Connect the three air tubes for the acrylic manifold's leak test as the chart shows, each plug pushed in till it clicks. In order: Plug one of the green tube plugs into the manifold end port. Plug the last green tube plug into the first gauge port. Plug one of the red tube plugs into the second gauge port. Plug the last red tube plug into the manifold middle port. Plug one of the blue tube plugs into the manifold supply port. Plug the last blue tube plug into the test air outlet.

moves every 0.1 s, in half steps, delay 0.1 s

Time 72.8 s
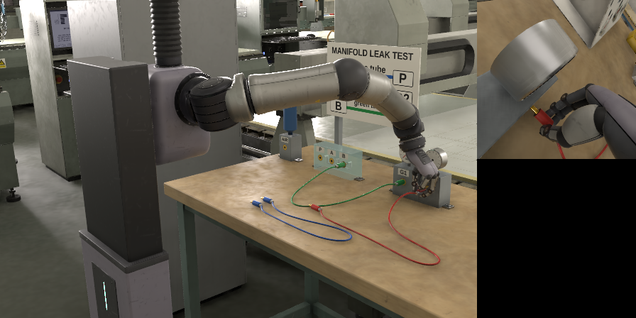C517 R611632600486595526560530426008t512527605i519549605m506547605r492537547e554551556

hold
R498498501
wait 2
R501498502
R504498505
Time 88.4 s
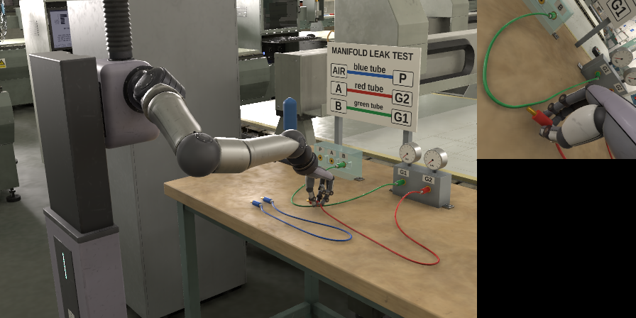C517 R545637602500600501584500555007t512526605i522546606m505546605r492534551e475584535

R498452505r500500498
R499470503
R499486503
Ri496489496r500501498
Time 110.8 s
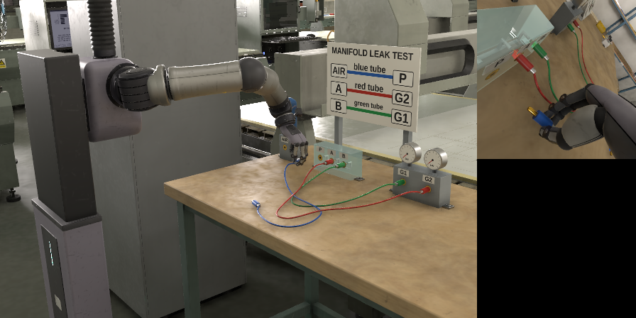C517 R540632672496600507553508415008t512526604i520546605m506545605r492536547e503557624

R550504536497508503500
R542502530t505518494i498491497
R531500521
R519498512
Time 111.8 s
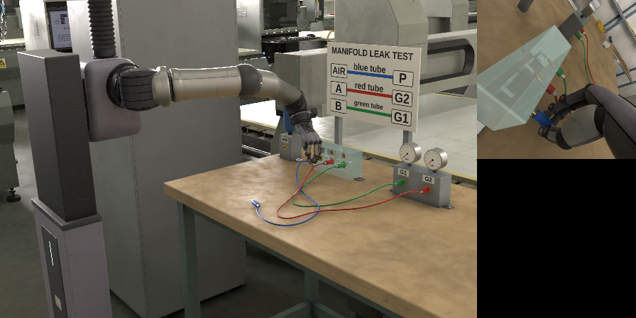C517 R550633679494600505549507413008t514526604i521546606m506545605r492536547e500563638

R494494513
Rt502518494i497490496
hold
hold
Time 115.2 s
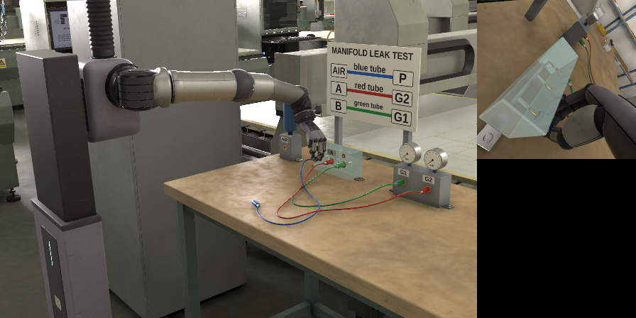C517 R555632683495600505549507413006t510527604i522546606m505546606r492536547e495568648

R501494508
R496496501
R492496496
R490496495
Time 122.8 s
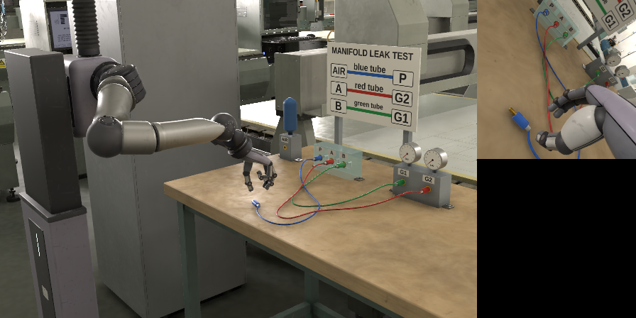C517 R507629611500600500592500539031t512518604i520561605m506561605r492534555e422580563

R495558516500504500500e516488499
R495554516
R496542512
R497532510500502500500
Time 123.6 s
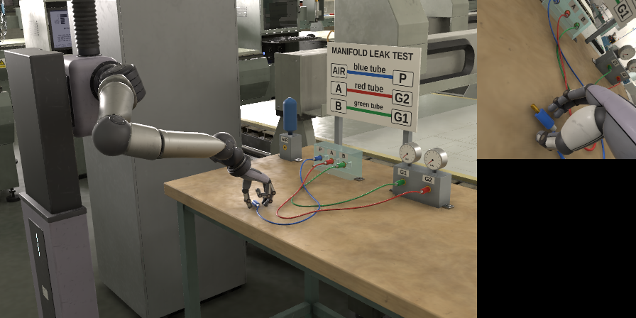C517 R506642613500600501593500536030t512518604i520561605m506561605r492534555e425579563

hold
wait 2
Rt500504500i500495500m500495500
hold
R498508501
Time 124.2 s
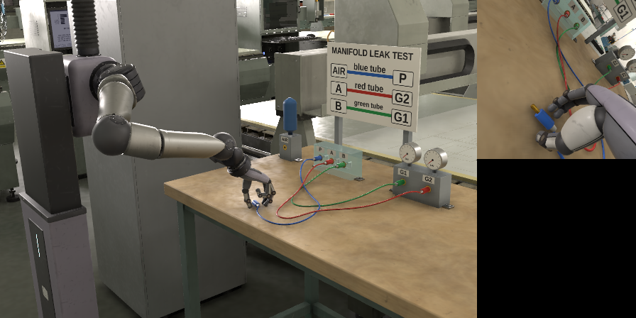C517 R506642613500600501593500536029t512518604i520560605m505559605r492534555e426579563

Rt500505500i500494500m500495500
R500506500i500494500m500495500
R500504500t500505500i500494500
Rt500505500i500492499m500495500
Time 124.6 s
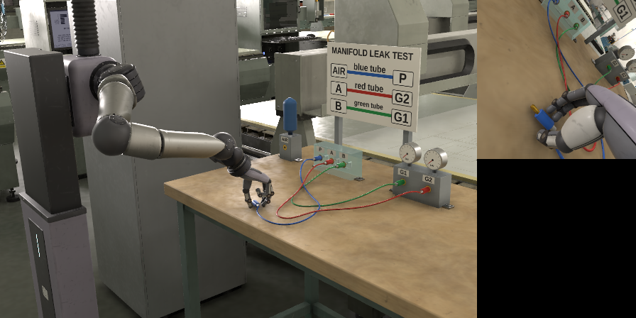C517 R506642613500600501593499536022t512521605i520557606m505553605r492534555e425579563

R498504501t500505500i500492499m500495500
Rt500505500i499492499m500495500
R498502501t500505500i499494500m500495500
Rt500501500i500498500m500499500
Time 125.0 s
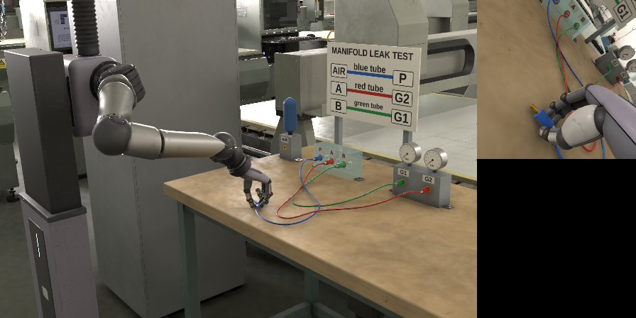C517 R506642613500600501593500536011t512525605i520549606m506548605r492534555e426579563

R498500501t501508498i499497499m499497498r500500499
R498498501t502515495i499494497m499494497r500500498
R501494502t502520492i498492496m499492495r500500497
R503488501t502518493i498491496m500492496
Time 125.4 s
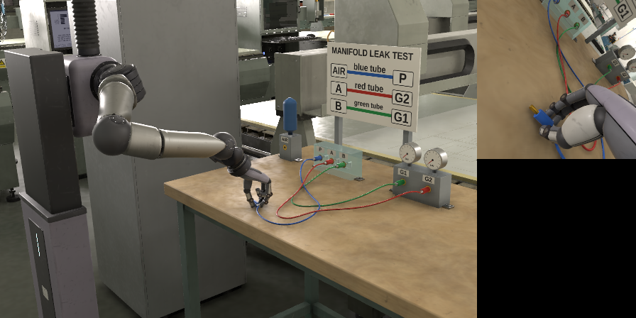C517 R506642613500600501593500536008t512527604i520549605m505547605r492534554e425579563

R503482501i498490496m500491496r500500498
R501472502i498489496r500500498
R501462502t501517494r500500498
R499454504t501514495i499491497m499492496r500500498
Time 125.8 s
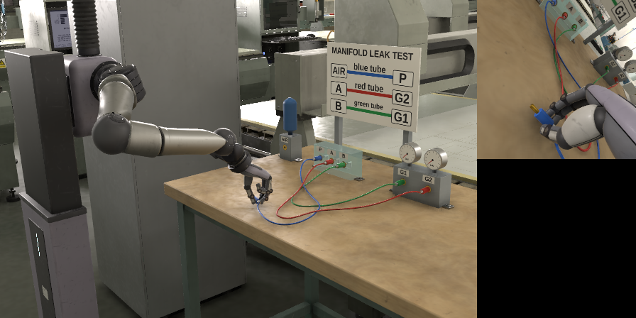C517 R506639613500600501593500536008t513528604i520548605m506547605r492534551e425578562

R499448504t501512497i499493498m499494498r500500498e490494497
R499456504m499494497r500500498e491502499
R499472503r500501498e496500499
Rt501513496
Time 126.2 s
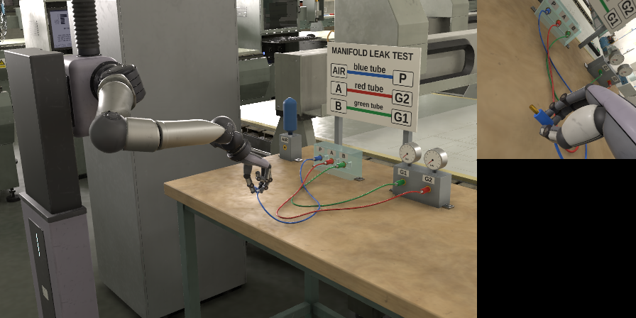C517 R506631614500600501593500536008t512527604i520548606m505547605r492534549e424577562

R501496502
hold
Rr500501499
B500501500
B502510500
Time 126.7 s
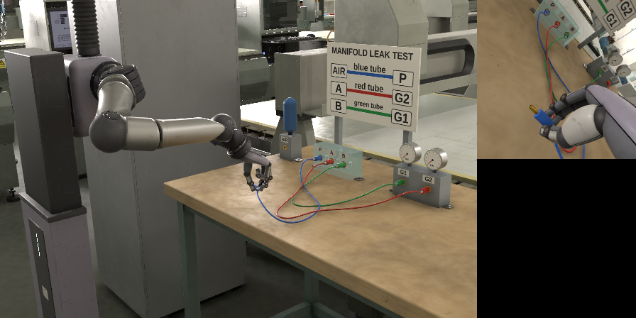C517 R506630613500600501593500536008t512527605i520548606m505547605r492535548e424577562

B504524500
B506535500
B506536500
B505526499
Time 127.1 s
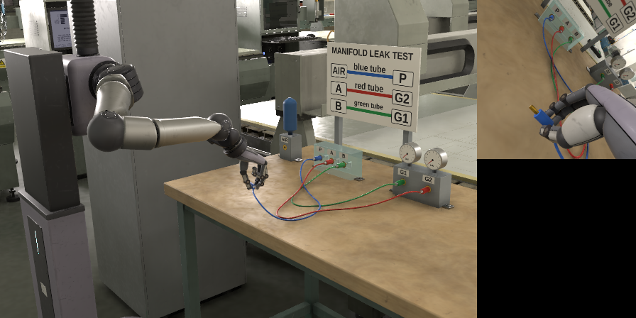C517 R503630621500600501593500536008t512527604i520548606m505547605r492536547e420577570

hold
R506504492
hold
hold
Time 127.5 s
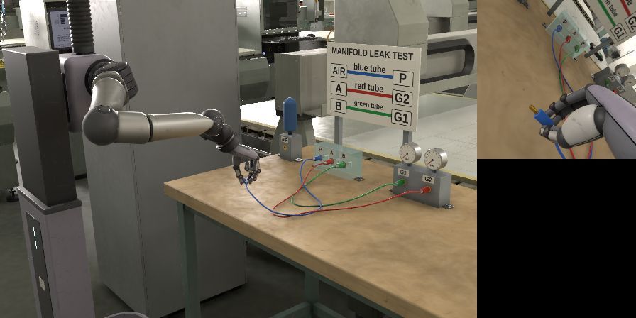C517 R499630627500600500593500536008t512527604i520548606m505547605r492536547e417577576

hold
hold
hold
hold
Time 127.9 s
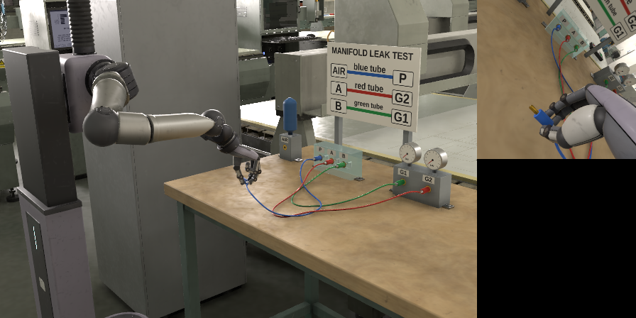C517 R499630627500600501593500536008t512527604i520548606m505547605r492536547e417577575

hold
hold
R500494532500516500500t500513496m500495498r499501500
R503488564498532501500
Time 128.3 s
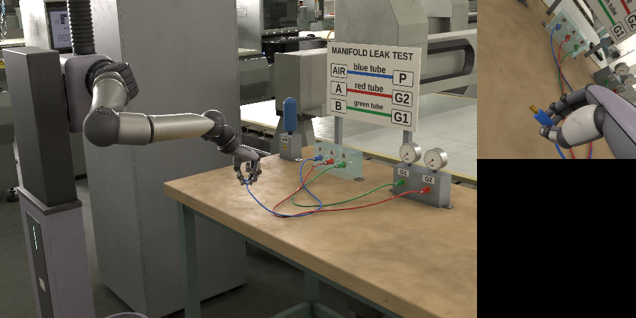C517 R499630627500600501593500536008t512527604i520548606m505547605r492536547e417577575

R503480609498554501500
R505474633498566501500i499492497m500494497
R505474633499568498500t501515495m500492497e676470558
R505478621499564498500t502517494i498491497m499491496e678442574
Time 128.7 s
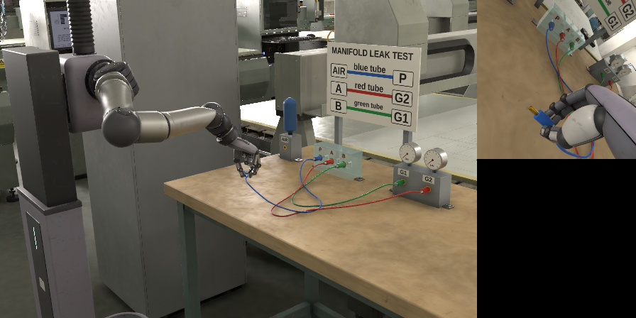C517 R500628641498600500599502513008t511527604i520548605m505547605r491537547e431578578

R506482604499558498500t502518493i498491496e670400596
R505486595497556499500m499491495e660358629
R505492594497554497500e640348657
R504496598497556497500
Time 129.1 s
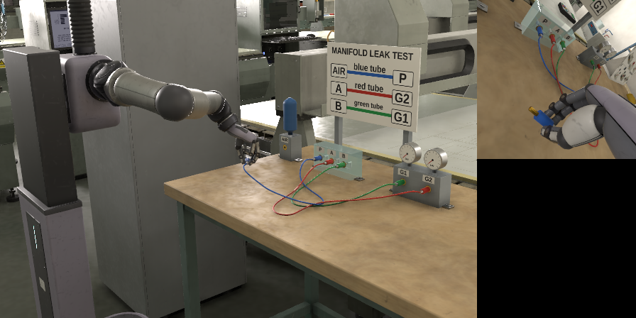C517 R501625660499600500598501478007t510527604i521547605m505547606r491537547e461563593

R503504613499560498500
R501512633500570500500t504518494
R502518647500574500500
R500524648500572500500
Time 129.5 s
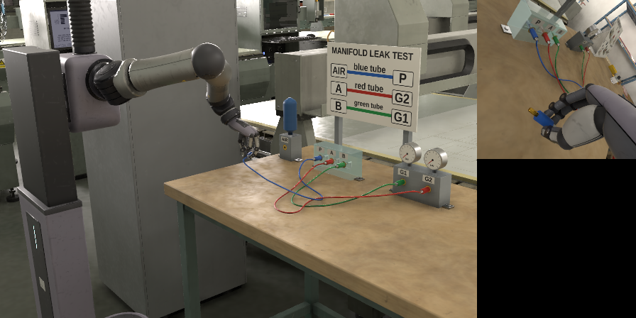C517 R502626677500600499584500446007t510527604i521547605m506547605r491537547e478546624

R505524632501560502500
R518518602501540502500
R534510575502522499500
R546508554502510499500
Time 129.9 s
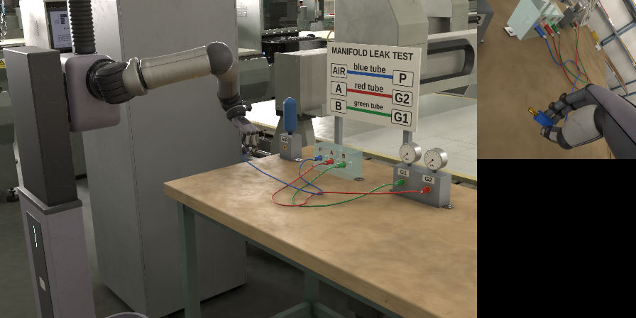C517 R504630699498600498559500419007t511527604i521547605m506547605r491537547e481550654

R543506538t505518494i497492497m499490495
R529504522
hold
hold
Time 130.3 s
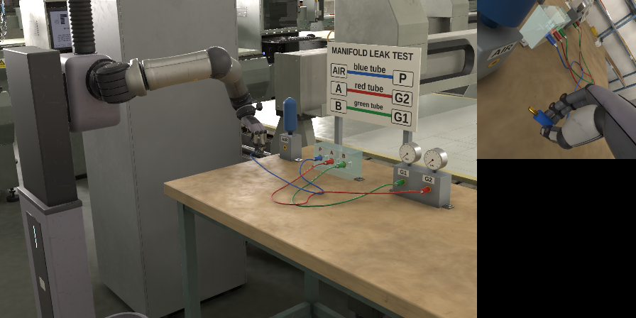C517 R511631707498600499555500416008t512527604i520547605m506547605r491537547e480553663

hold
hold
hold
hold
R496498499
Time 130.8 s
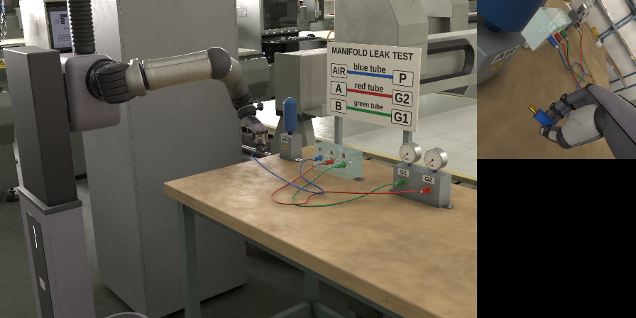C517 R511631707498600499555500417008t513527604i520548605m506546605r491537547e480553663

hold
hold
R497498499
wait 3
R517498507498502501500
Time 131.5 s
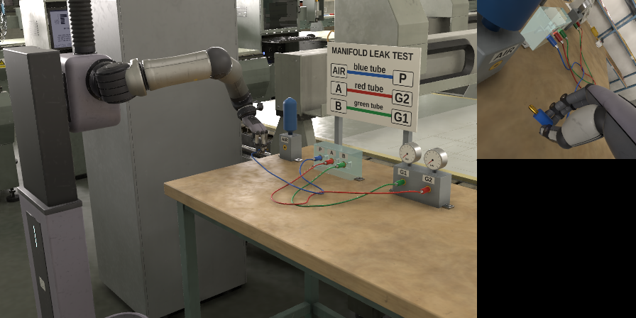C517 R511631707498600499555500417008t513527604i519548605m506546605r491537547e480553662

R536500513498504501500
R550502521497504503500
R550504523499504503500
R544504525
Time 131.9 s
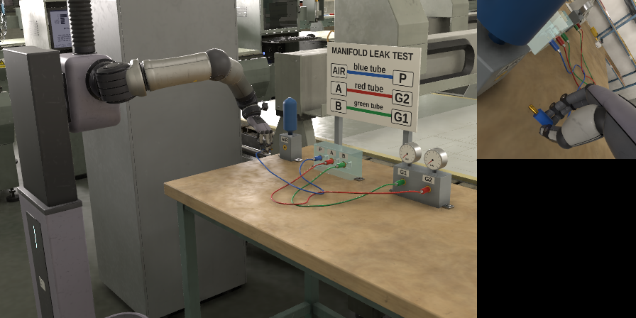C517 R516632708498600498554500416008t513527604i519548605m506546605r491537547e479555666

R538502525
R529500524
R522498520
R513500513
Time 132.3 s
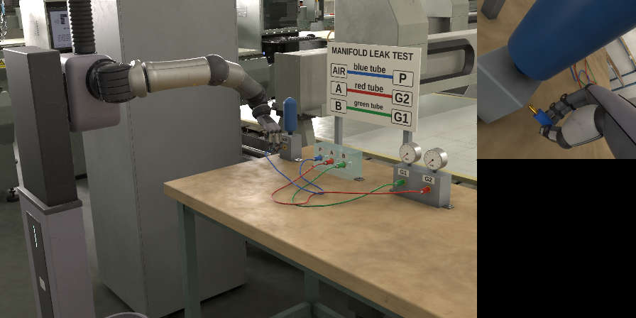C517 R523632712496600498553500415008t513527604i519548605m506546605r491537547e477560672

hold
hold
hold
hold
R498496501
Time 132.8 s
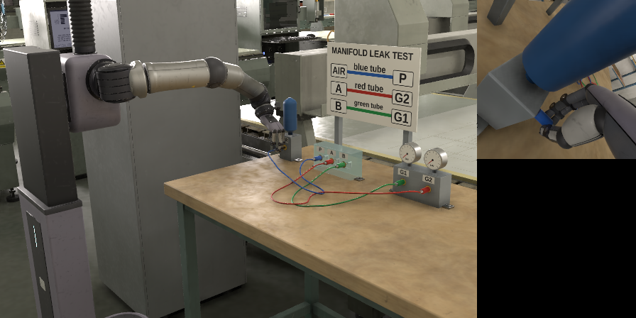C517 R525633714497600498553500415008t513527604i519548605m506546605r491537547e476562675

R499494503
R502496506
R504496507
R507498508t502518493
R507496508498500501500
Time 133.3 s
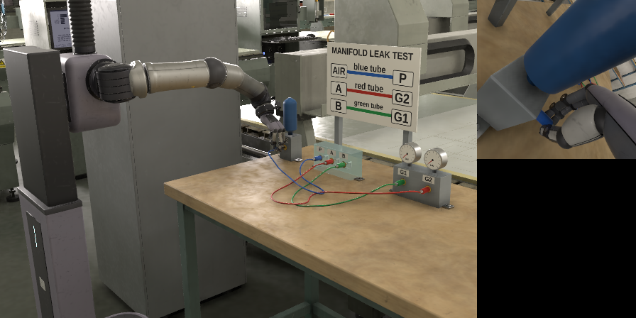C517 R526632715497600498553500415008t513527604i519548605m506546605r491537547e475562676

R507496508498502501500
R507496508t502515495i499493498m498492496
Rt503517494i499492497m498491495
Rt503518494
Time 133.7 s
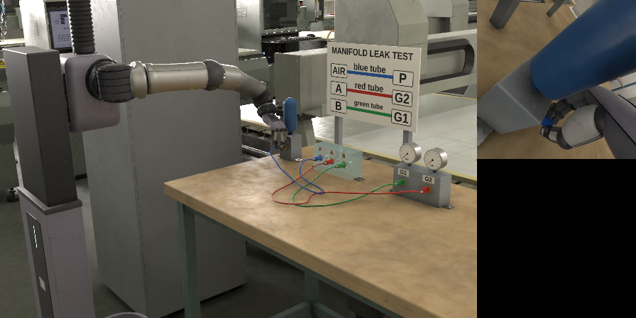C517 R527632716496600497552500415008t512527604i519548605m506547605r491537547e474564679

hold
hold
hold
R501498504t505526489i498488495m499487493
R504496507t506530486i497486494m499485492
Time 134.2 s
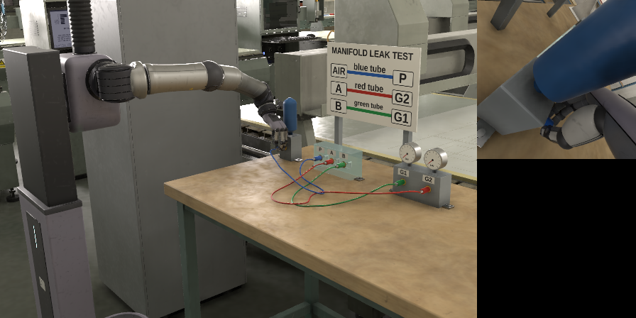C517 R528632716496600497552499415008t511527604i520547605m505546605r491537547e473565679

R505496509t506531485i497485493m499484491
R506496513
R510498516
R512498517i494487494
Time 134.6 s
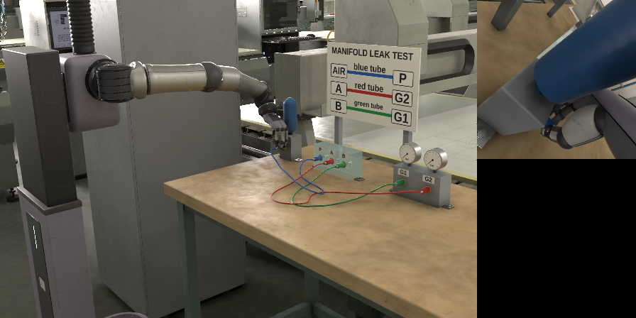C517 R528632716496600497552499415006t511528604i523547605m505546605r491537547e472566681

R515496520
R515496520
R515494518t507530485i495484493
R509494514
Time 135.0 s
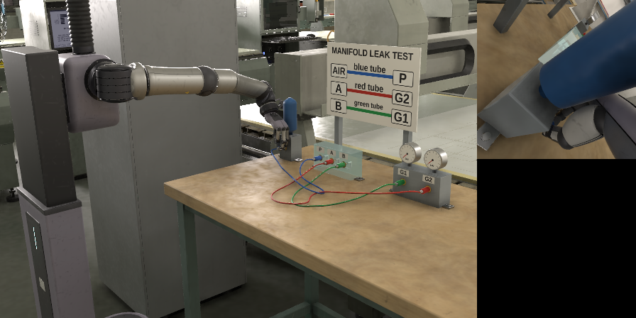C517 R529632717495600497552499414006t509529604i520548605m504547606r491537547e469570686

R506494513
hold
R503498508
R500500500
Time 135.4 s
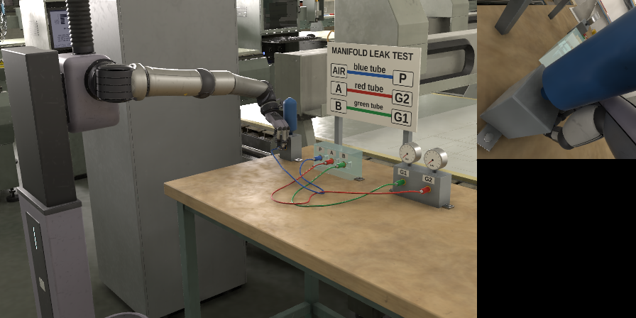C517 R529632718495600496552499414006t508530603i514548605m503548606r491537547e467572687

R496500495
R493500492
R491500492
hold
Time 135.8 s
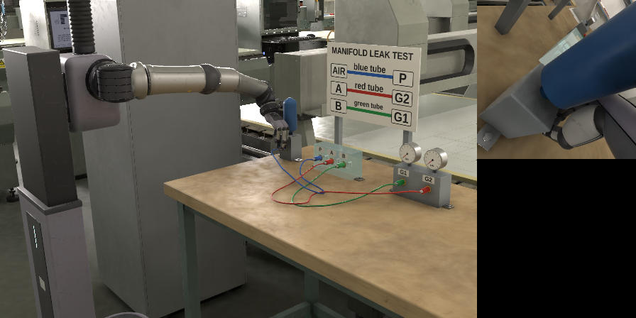C517 R529632718496600497552499415006t510529604i514548605m504547606r491537547e471567683

Rt505527487i503485494m500486492
Rt505530485i502484493m500485491
hold
Rm499486492
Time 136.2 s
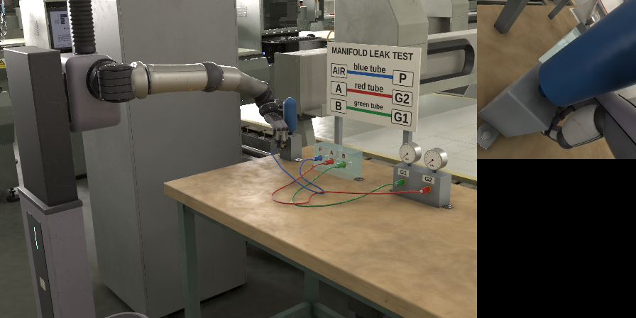C517 R529632717496600497552499415006t512529604i517548605m505546605r491537547e473566681

Rt504531484m500488493
Rt502517494i503490496m500494497
Rt501500500i499500500m501500500
Rt500499500i499501500m500501500
Rt500498500i498503500m500503500
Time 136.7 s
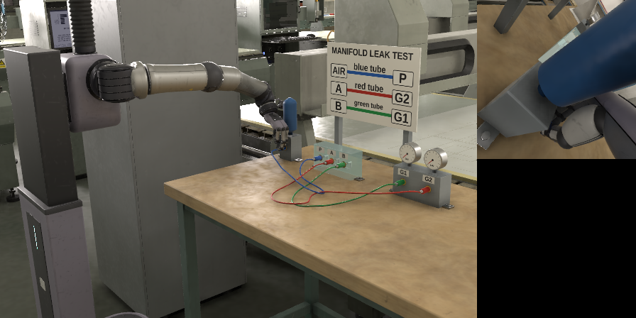C517 R529632717496600497552499415007t512527604i515547605m504545605r491537547e472566681

Rt499498499i498504500m500504500
Rt500494499i499508500m500510500r500499502
Rt500490499i502510500m501513500r500499504
Rt501493500i504509500r500499504
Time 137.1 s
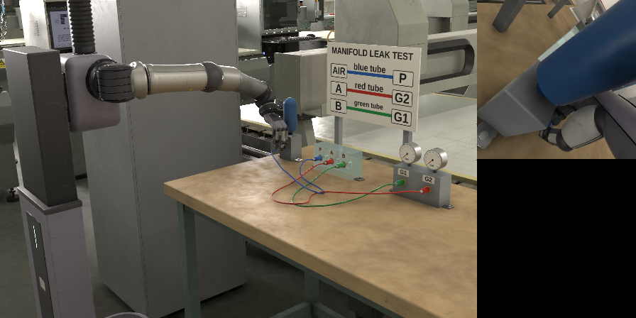C517 R528632717496600497552500415015t512524604i513552605m504550605r491536547e472566681

Rt501497501i505505500m501506501r500499505
hold
R495484498i503501500m501501500r501499503
R489462493t500501500r501499502
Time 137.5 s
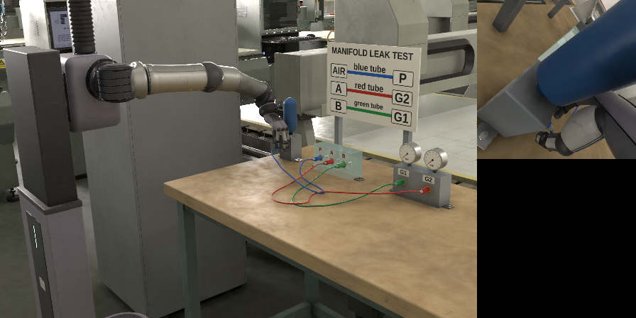C517 R528632717496600497552500415031t513517604i518560605m505560605r491535553e472566681

R477442482
R457434468
R437434452
R418436439
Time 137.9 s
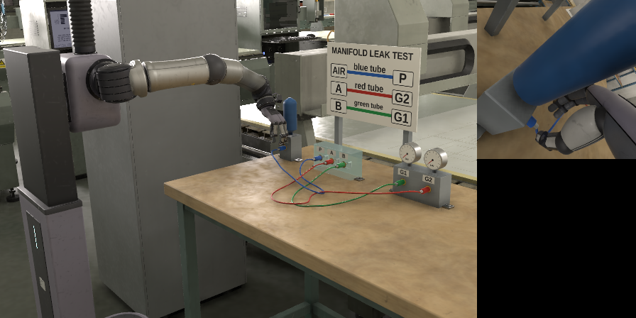C517 R526625714497600497552499415030t513518604i520561605m506561605r492534555e476558674

R413442437
R421452442
R441468459
R467482477e504492467
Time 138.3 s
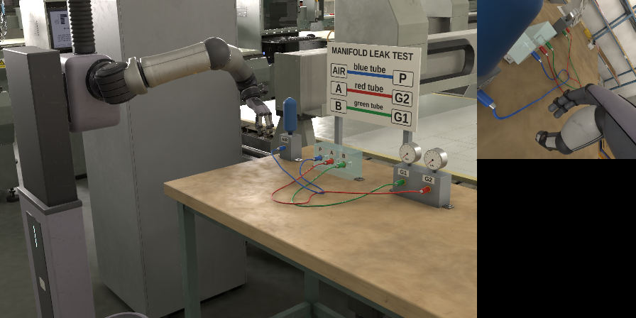C517 R513615705497600498552500415030t513518604i520561605m506561605r492534555e479545658

Re502502487
hold
hold
hold
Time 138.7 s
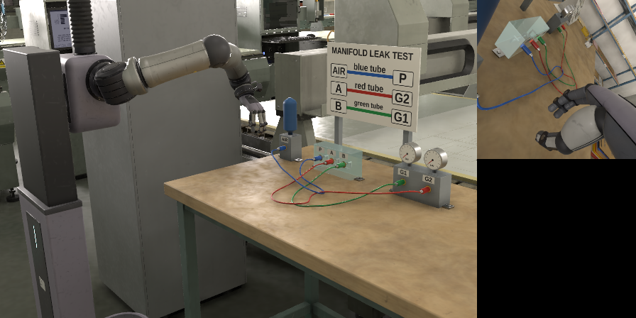C517 R509613702496600497552500415030t513518604i520561605m506561605r492534555e480544654

hold
hold
hold
hold
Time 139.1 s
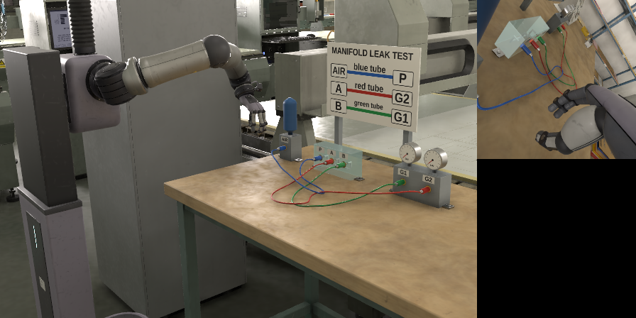C517 R509613702496600497552500415030t513518604i520561605m506561605r492534555e480544654

hold
hold
hold
hold
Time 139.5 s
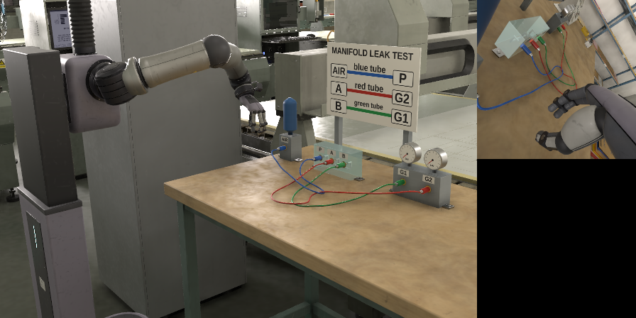C517 R509613702496600497552500415030t513518604i520561605m506561605r492534555e480544654

done
